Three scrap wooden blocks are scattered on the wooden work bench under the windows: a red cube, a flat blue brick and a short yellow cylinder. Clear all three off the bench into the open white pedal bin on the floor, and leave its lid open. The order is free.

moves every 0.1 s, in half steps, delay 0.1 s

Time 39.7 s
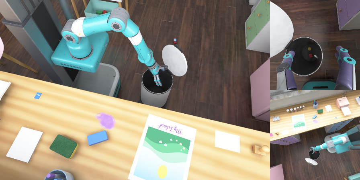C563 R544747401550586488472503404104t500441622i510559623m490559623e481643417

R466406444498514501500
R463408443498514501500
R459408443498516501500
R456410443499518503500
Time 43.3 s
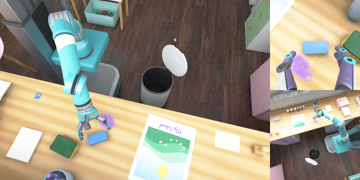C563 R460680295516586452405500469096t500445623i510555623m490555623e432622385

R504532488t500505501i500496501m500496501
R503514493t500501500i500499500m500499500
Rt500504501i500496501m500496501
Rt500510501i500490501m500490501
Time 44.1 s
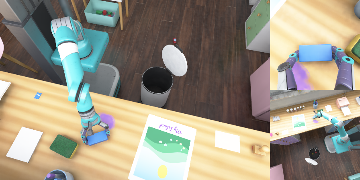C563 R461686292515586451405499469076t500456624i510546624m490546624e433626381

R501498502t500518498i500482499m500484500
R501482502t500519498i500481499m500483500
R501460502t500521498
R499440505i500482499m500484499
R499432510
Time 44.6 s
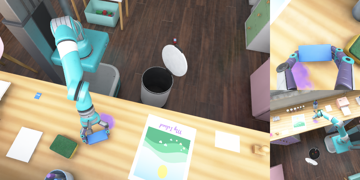C563 R461682292516586451405500469074t500455623i510544624m490544624e433625382

R499430517
R498438524
R497462518
R500486507
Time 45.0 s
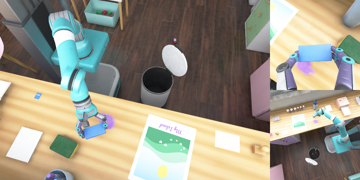C563 R461668296516586451405500469074t500455623i510544624m490544623e432621386

hold
R500500500
R503500505
R523498523500494500500
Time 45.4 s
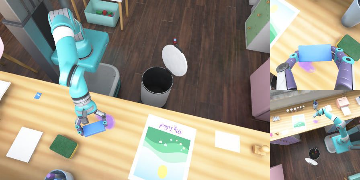C563 R461666297516586452405500469074t500455623i510544624m490544623e432621387

R550496547501488502500
R567494567501484502500
R574494579500482500500
R575496585500480500500
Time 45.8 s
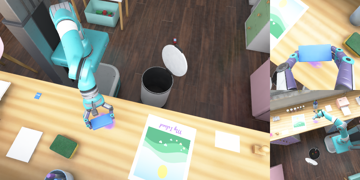C563 R470666305518586453407499462074t500455623i510544624m490544623e434617393

R576498587502480499500
R573502586502480499500
R571508590501478497500
R569514591501478497500
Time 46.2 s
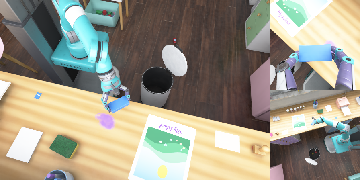C563 R486665323525586456414499450074t500455623i510544624m490544623e436612404

R568520590501478497500
R568530585502478499500
R567540583502478499500
R565548580501476497500
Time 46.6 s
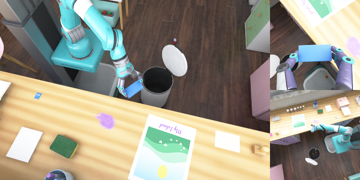C563 R500670342533586460423500437074t500455623i510544624m490544623e437609412

R563556577501476497500
R561564570502476499500
R562572568502478499500
R557576564502478499500
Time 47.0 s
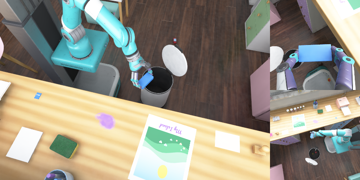C563 R514681359539585466434500425074t500455623i510544624m490544623e442610414

R553582561502480499500
R551586558502480499500
R551588558502480499500
R546588556502482499500
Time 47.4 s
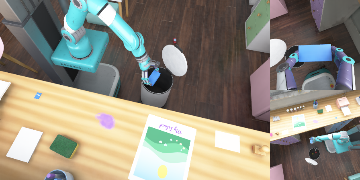C563 R526698372544586473446501416074t500455623i510544624m490544623e452614414

R544592557502482499500
R541592557502484499500
R539594556503484501500
R535596558503484501500
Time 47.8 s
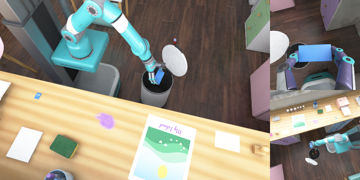C563 R535717384547586479457502410074t500455623i510544624m490544623e464623414

R534596556502484499500
R531596556502486499500
R528598558502486499500
R526600559502486499500
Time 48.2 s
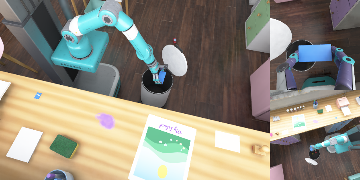C563 R542737396548586486468503405074t500455623i510544624m490544623e476636415

R523600556502488499500
R520602553500488500500
R518602552500488500500
R517604551500488500500
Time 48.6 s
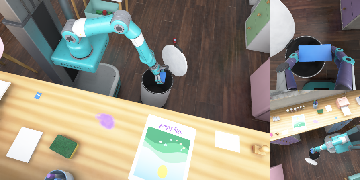C563 R547757408549587491476503403074t500455623i510544624m490544623e486652419

R513606548499488498500
R511606545500490496500
R509608541500490496500
R503610536498490497500
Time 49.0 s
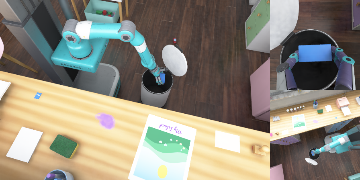C563 R550779418550586495485503401074t500455623i510544624m490544623e491672425

R500612531497490495500
R496604521497492495500
R494592513499494494500t500516499i500487500m500489500
R493570504499494494500t500506500i500496500m500496500
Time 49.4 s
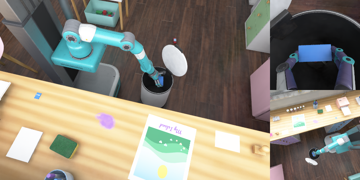C563 R551802425552585497492501400074t500455623i510544624m490544623e489696429

R493550500497496495500t500499500i500501500m500501500
R495526496t500498500i500502500m500502500
R498510497t500497500i500503500m500503500
Rt500496500i500504500m500504500
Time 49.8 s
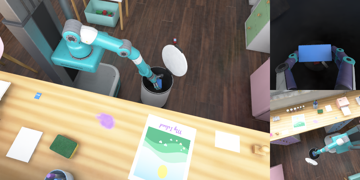C563 R550813426555583497495500400078t500453623i510546624m490546623e485709429

Rt500491500i500509500m500508500
Ri500507500
hold
hold
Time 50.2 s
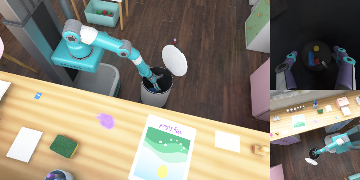C563 R550813426555583497494500400093t500445623i510553624m490553623e485709429

hold
R500474500t500498499i500504499m500504500
R498444501
R496416500t500498500
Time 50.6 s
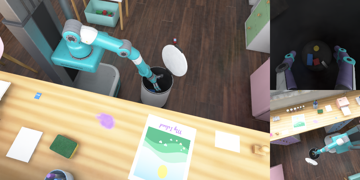C563 R550811426555583497494500400097t500443623i510555624m490555623e486707429

R493402500
R488396500t500499500
R484396500
R482396501
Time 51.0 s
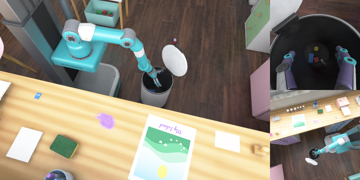C563 R548792426556583497494500400102t500441622i510558623m490558623e491684429

R479396501
R478398502
R475400501
R478414502
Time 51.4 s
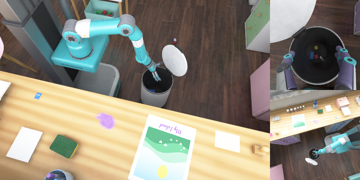C563 R544770426556583497494500400102t500441622i510558623m490558623e490661429

R481434500
R488462500
R496486500
hold
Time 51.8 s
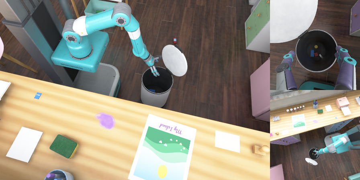C563 R539756426555583497494500400102t500441622i510558623m490558623e485647429

hold
hold
hold
hold
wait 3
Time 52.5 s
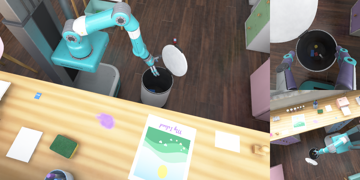C563 R539756426555583497494500400102t500441622i510558623m490558623e485647429

hold
hold
hold
hold
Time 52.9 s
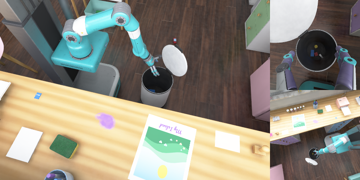C563 R540756426555583497494500400102t500441622i510558623m490558623e485647429

hold
hold
hold
hold
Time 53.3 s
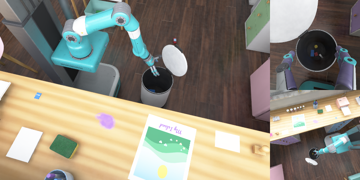C563 R540756426555583497494500400102t500441622i510558623m490558623e485647429

done
